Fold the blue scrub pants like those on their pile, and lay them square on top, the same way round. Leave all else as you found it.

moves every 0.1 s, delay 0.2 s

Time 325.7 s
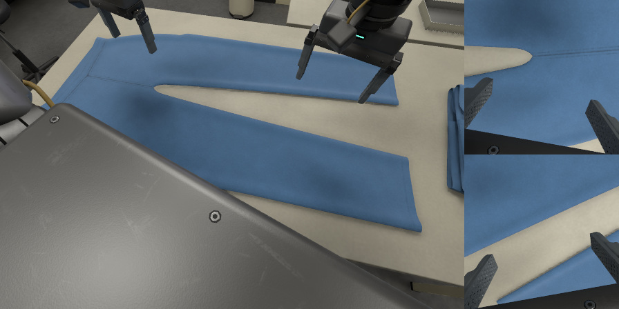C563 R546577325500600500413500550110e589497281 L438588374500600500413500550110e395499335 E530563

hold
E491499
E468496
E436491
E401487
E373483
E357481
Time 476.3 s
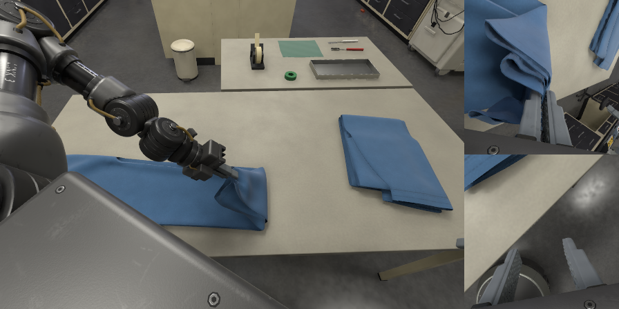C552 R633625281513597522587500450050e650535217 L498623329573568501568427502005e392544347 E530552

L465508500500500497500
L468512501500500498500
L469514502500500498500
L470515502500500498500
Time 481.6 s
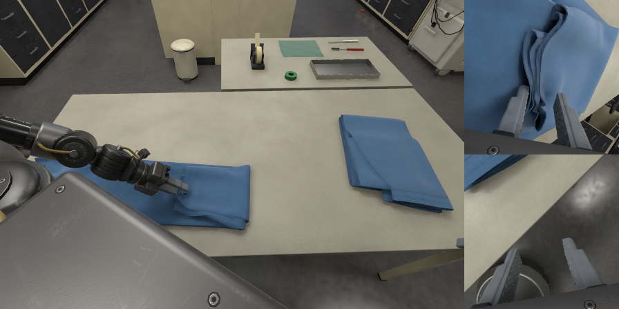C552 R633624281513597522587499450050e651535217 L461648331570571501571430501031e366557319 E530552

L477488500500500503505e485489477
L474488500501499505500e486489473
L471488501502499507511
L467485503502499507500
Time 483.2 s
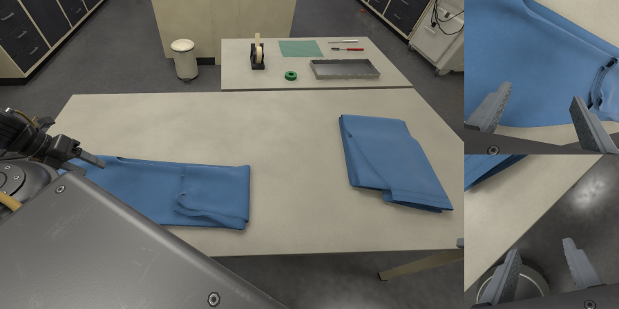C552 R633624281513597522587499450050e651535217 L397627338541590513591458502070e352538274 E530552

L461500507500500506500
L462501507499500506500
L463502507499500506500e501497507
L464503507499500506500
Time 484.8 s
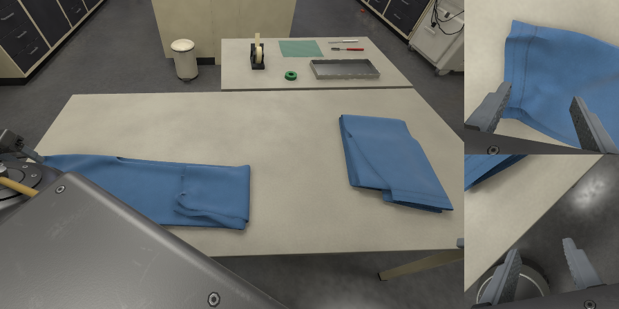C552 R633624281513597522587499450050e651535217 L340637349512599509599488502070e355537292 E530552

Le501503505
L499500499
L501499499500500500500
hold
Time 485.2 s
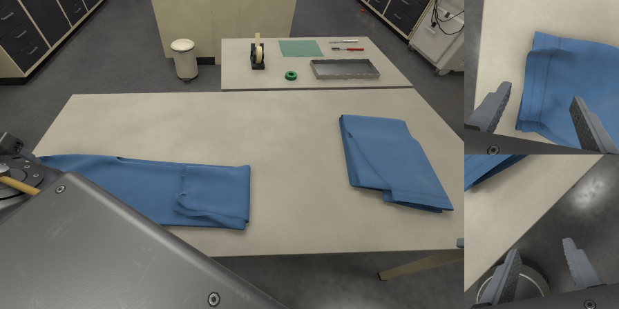C552 R633624281513597522587499450050e651535217 L336640350509599509600491502070e356539295 E530552

hold
L509497498499497499500
L519493495498493498503
L527490493497490498500
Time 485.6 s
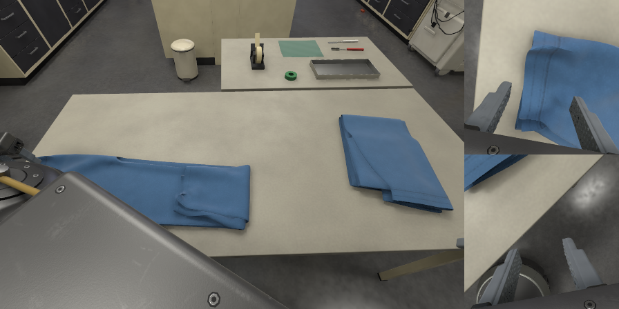C552 R633624281513597522587499450050e651535217 L337639350509599508599490503070e356538295 E530552

L530489492497489497497
L534490491497488497500
L535490490496487496500
L538491490496486496500e497501487
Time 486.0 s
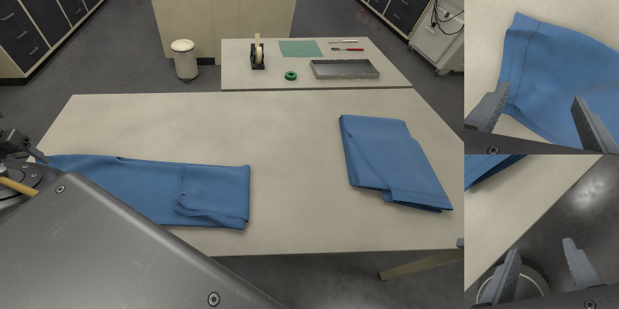C552 R633624281513597522587499450050e651535217 L347636347511599507598488516071e355537291 E530552

L540491489496486495497
L543492489496485495500
L544492488495484495500
L545493488494483495500
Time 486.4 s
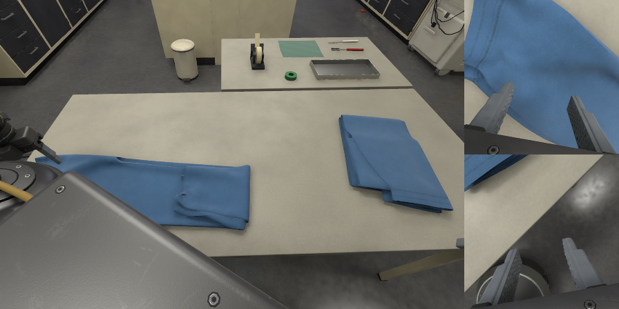C552 R633625281513597522587499450050e651535217 L364632343516599504591484538064e354536285 E530552

L546495488494483495497
L547496488495483495507e499508497
L548497488495482495500e498509497
L549498488494482494500e499509502
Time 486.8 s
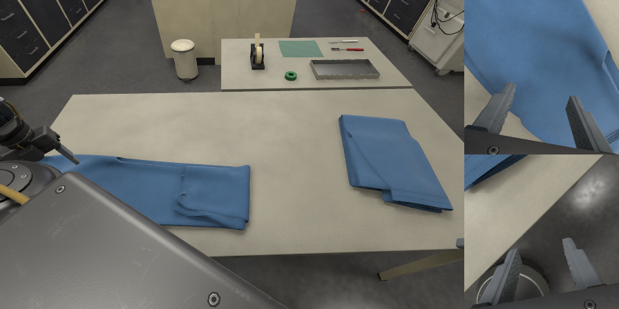C552 R633625281513597522587499450050e651535217 L383630338521598501578482560061e353537283 E530552

L549500489493482494500e500508508
L549502489493483494500
L547503489493483494500
L546504488492483494500
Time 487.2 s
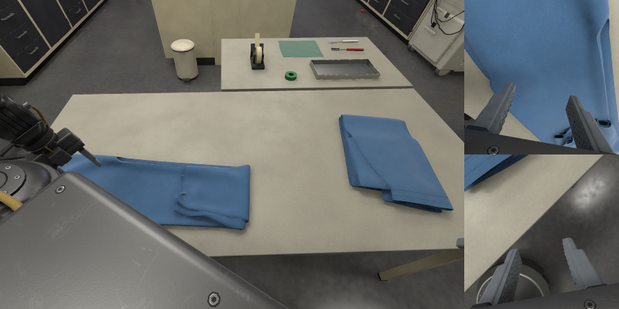C552 R633624281513597522587499450050e651535217 L402629333528596499560483578061e353541285 E530552

L545506488492484494500
L543508489492484494500
L542510490493485494500e505511520
L541511490493485494500e504511520
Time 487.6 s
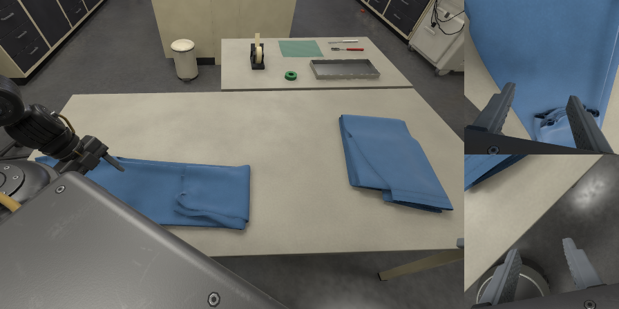C552 R633624281513597522587499450050e651535217 L420632329536593497539488591061e354543292 E530552

L539511491494486494500e506511521
L537512492494486495500
L535512493494487496500
L532512493494488496500
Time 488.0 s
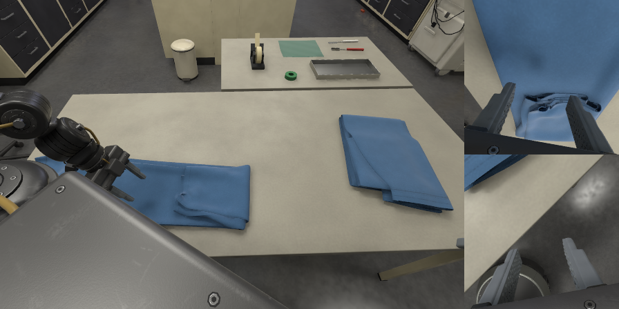C552 R633625281513597522587499450050e651535217 L436637325543590496519495598061e357548301 E530552

L529511493495489496500
L526510494496490496500
L521509495497492497500
L513506497498495498500
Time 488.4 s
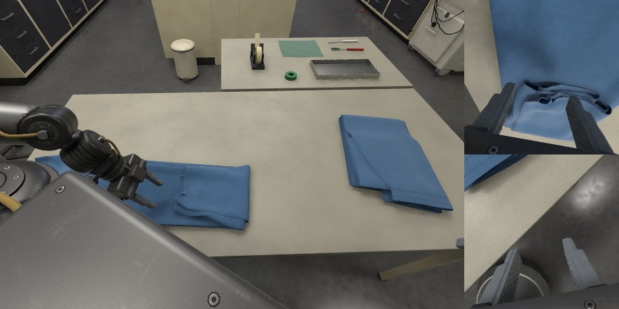C552 R633625281513597522587499450050e651535217 L448641322549587497504501600061e361551311 E530552

hold
hold
hold
L505500504501500500494
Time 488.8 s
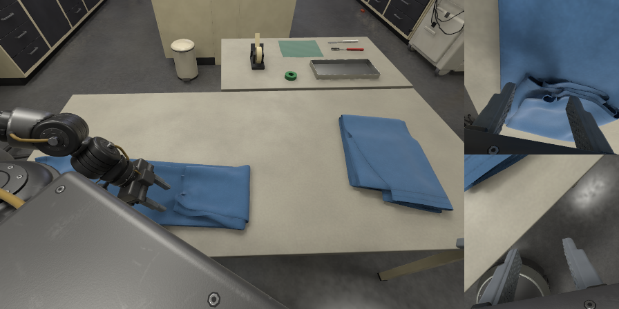C552 R633625281513597522587499450050e651535217 L451643322550587497499503600061e362553314 E530552

L510501509501500501500
L515501512
L516501512501500501494
L516501511501500501500
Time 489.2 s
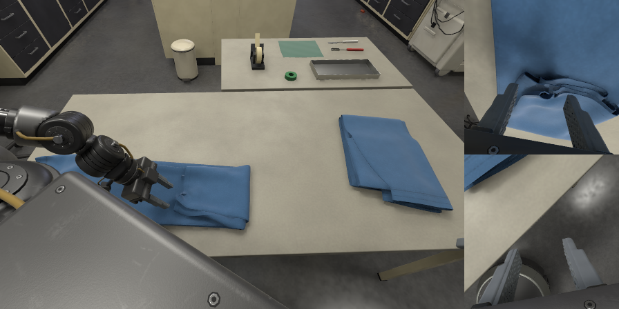C552 R633625281513597522587499450050e651535217 L455643324549587498499502600055e365554318 E530552

L515501510502500502494
L512502508
L509504505501499501494
L506507503501499501500
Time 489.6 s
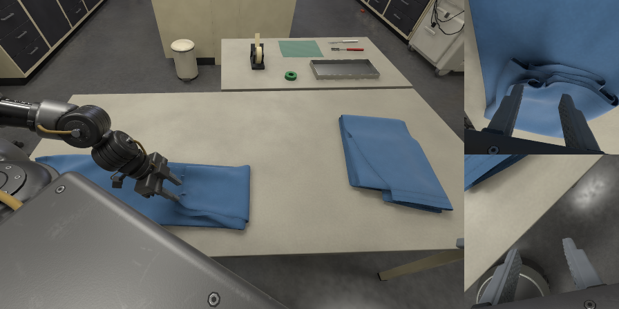C552 R633625281513597522587499450050e651535217 L461644328548588500499501600043e371557326 E530552

L504510501501500501494
L503513501
L503515500500500500494
L502514500
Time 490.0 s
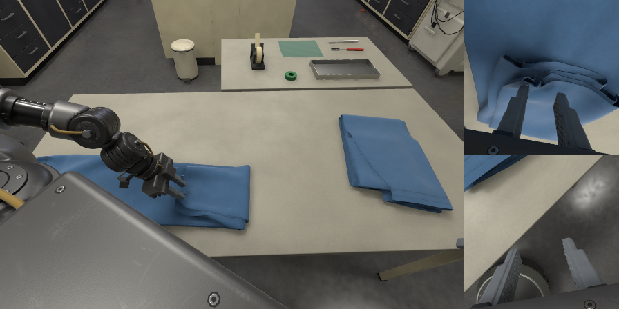C552 R633625281513597522587499450050e651535217 L463648329547588501499500600031e373559329 E530552

L501512500500500500495
L500507500
hold
hold
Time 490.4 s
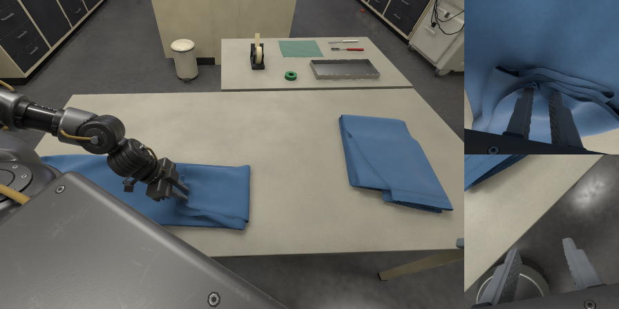C552 R633625281513597522587499450050e651535217 L463652329547588501499500600020e375562331 E530552

hold
L500501500
hold
hold
hold
L500501500
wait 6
L500502499500500500506
L500501498
L500501497500500500512
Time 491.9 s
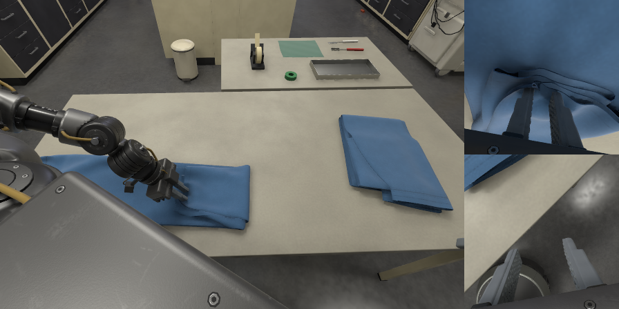C552 R633625281513597522587499450050e651535217 L463653329547588501499500600020e375562331 E530552

L499501496
L499501495500500500507
L500501495
L500501496500500500506
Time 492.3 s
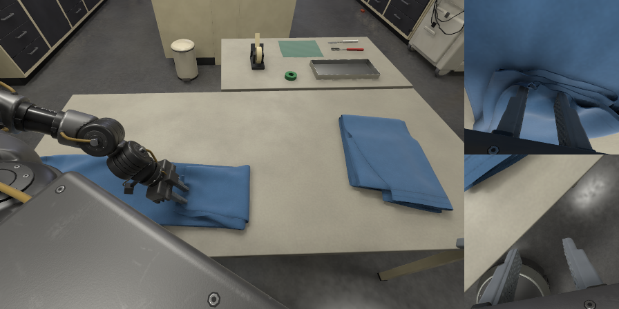C552 R633625281513597522587499450050e651535217 L463653328547588501499500600038e375562331 E530552

L500501496
L500501496500500500506
L500501495
L500500496500500500506
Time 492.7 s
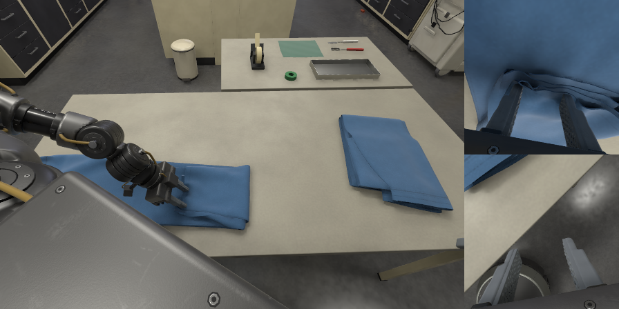C552 R633625281513597522587499450050e651535217 L463653326547588501498500600050e375562330 E530552

L500500496
L500501497500500500506
L500502496
L500501496500500500506
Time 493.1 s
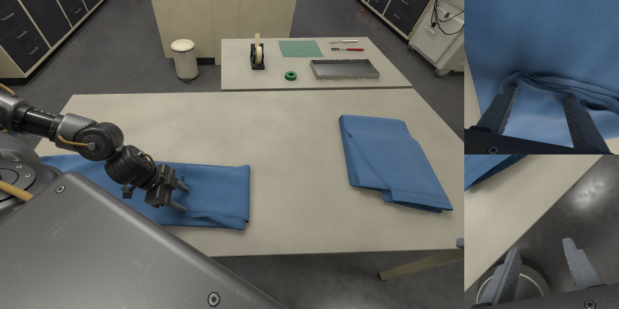C552 R633625281513597522587499450050e651535217 L463653325547588501498499600062e375562330 E530552

L500500495
hold
hold
hold
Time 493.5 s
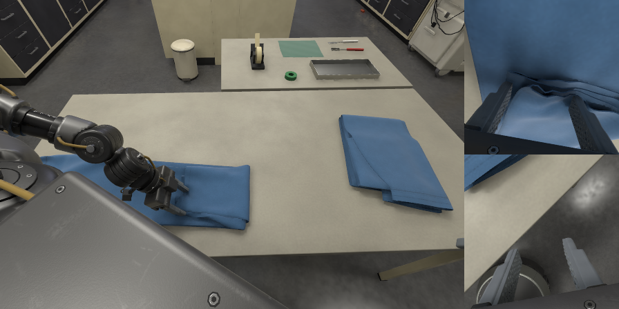C552 R633625281513597522587499450050e651535217 L463653323547588501498499600068e374563330 E530552

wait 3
L499496500500501500500
L498492499499502500500
L496489500499503499500
L495488500499503499500
L494487501500503499500
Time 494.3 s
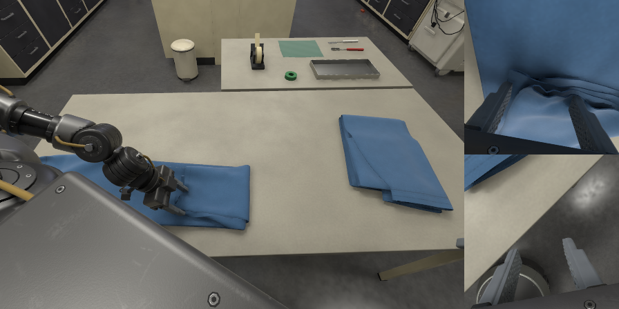C552 R633625281513597522587499450050e651535217 L463651323547588500500500600068e373561329 E530552

L493487501500503499500
L491487501500503499500
L489487501500504499500
L487488502500505499500
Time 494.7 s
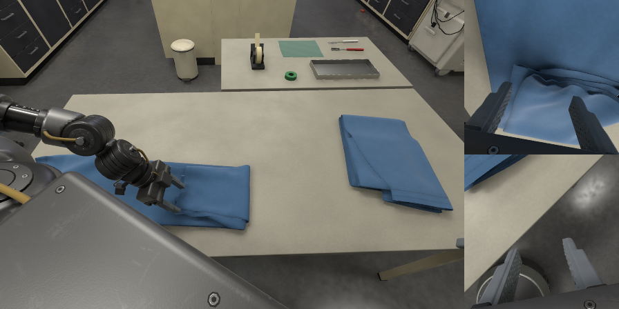C552 R633625281513597522587499450050e651535217 L460646324549587498504500600068e369557324 E530552

L486489503501506500504
L483490504503508502500
L479490504505510503500
L474489505505512504500
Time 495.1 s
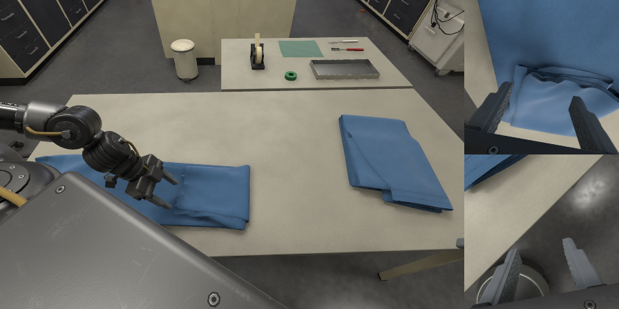C552 R633625281513597522587499450050e651535217 L455641325549587495511499599068e365554318 E530552

L469489505505512504500
L465489507506512505500
L461490507506512505500
L458491508506512505500e487492470
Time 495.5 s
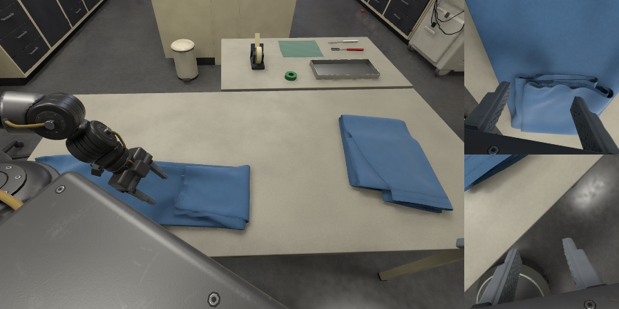C552 R633625281513597522587499450050e651535217 L444637327543590494527493596072e360549309 E530552

L454492508506512504500e489493467
L453492509506512504500
L450492509506513505504
L450493509506513505500
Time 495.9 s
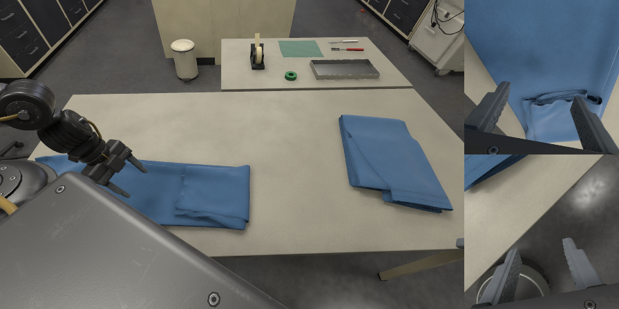C552 R633625281513597522587499450050e651535217 L426633330537593495544487589072e355546296 E530552

L450494510506513505500
L450496510507513505500e497493480
L450497510507513505500e498494483
L451498509506514505500e499494488
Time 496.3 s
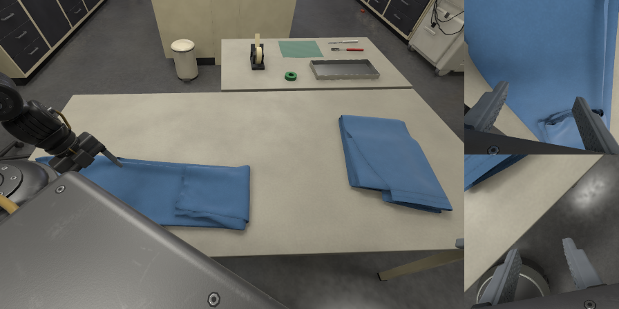C552 R633625281513597522587499450050e651535217 L407631334530595497560483578076e353542287 E530552

L452500509505515505500e500493494
L449502510504516505503e501494500
L447504511503517505500
L444506512503517505500
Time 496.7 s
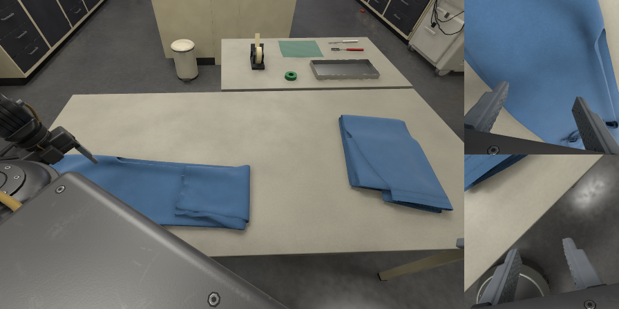C552 R633625281513597522587499450050e651535217 L387630337524597499575481563076e353539284 E530552

L443509512503517504495
L444510512503517504500
L447510511503517504500
L453510511503516505500e504503518
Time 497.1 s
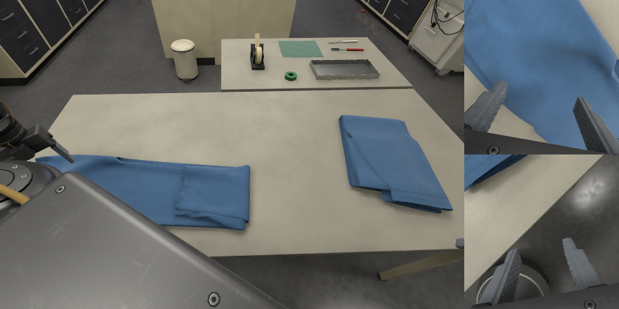C552 R633625281513597522587499450050e651535217 L364633342519598498589484543074e354537289 E530552

L458511509503516505500e504507518
L465512508503515505500
L471512506503515504500
L480511504503514504500
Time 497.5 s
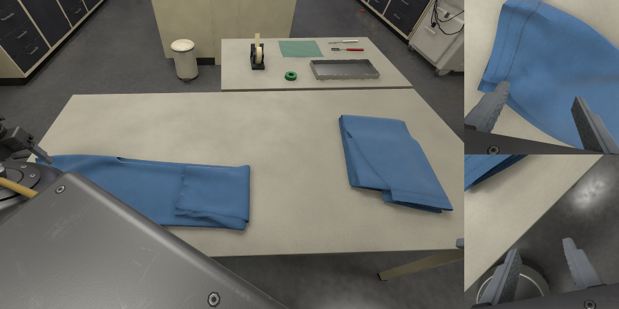C552 R633625281513597522587499450050e651535217 L346636346513599498597487522074e356539296 E530552

L488511503503513503500
L494510501
L498510500501503501500
L499510500
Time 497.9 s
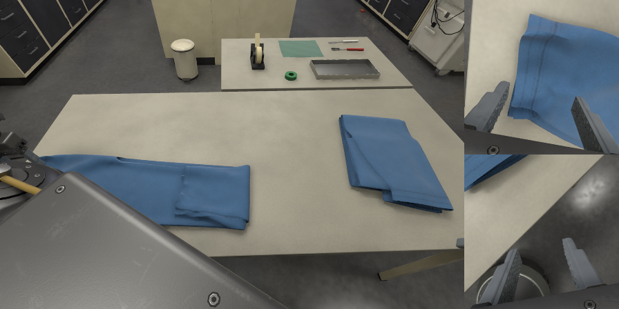C552 R633625281513597522587499450050e651535217 L339641348509600500600491503074e357540299 E530552

L499511500
L499511500
L499510500
L500509500
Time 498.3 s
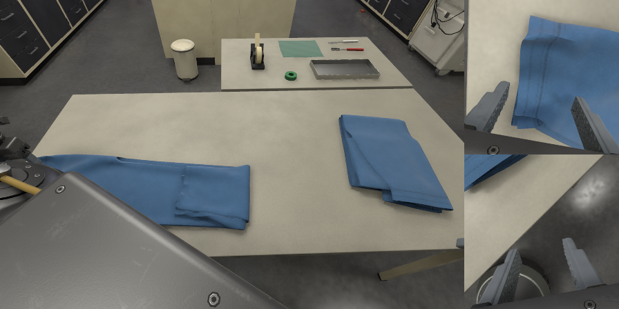C552 R633625281513597522587499450050e651535217 L338645348508600500600492502074e357542300 E530552

L500508500
L500505500
hold
hold
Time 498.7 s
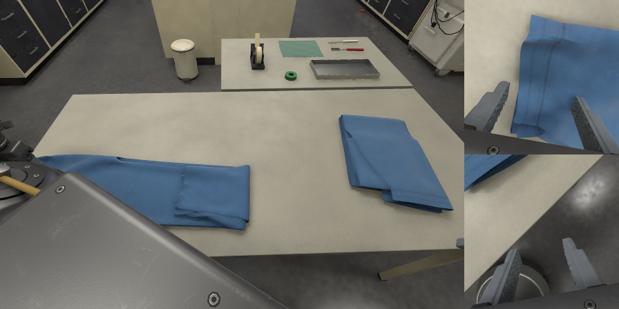C552 R633625281513597522587499450050e651535217 L338649348508600500600492502074e357543301 E530552

hold
L501504500
L501508500
L501511500
L501511500499500500500
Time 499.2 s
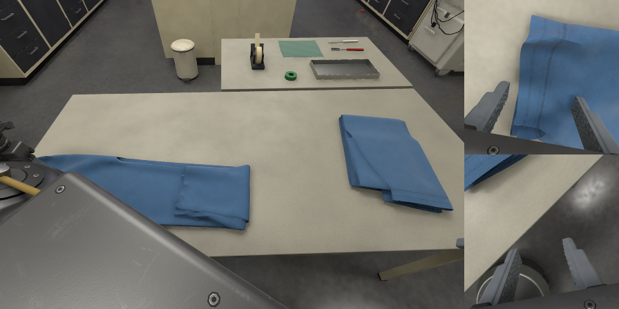C552 R633625281513597522587499450050e651535217 L338650348508600500600492502074e357544302 E530552

L501511500
L501510500
hold
L500502500
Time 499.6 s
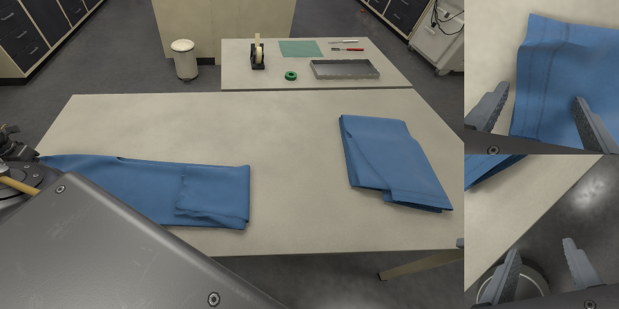C552 R633625281513597522587499450050e651535217 L338654347508600499600492502074e358546304 E530552

hold
L500500500
hold
hold
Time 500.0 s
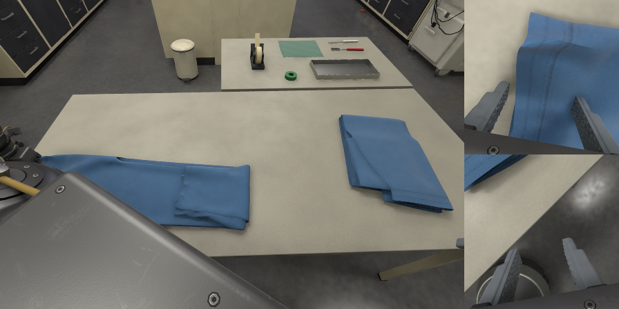C552 R633625281513597522587499450050e651535217 L338655348508600500600492502074e358546305 E530552

L500501500
L500502500
L500502500
L500502500
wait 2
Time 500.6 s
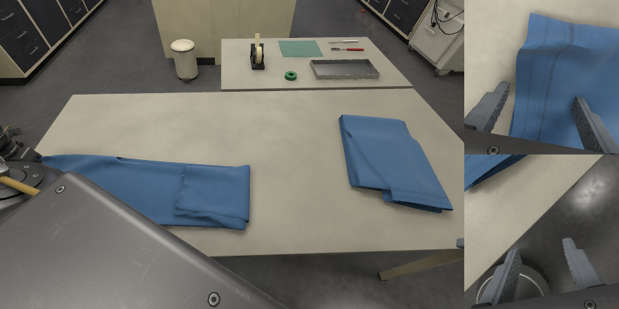C552 R633625281513597522587499450050e651535217 L338656348508600500600492502074e358546305 E530552

L500502500
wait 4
L500503500
hold
hold
L500502500500500499495
L501502500
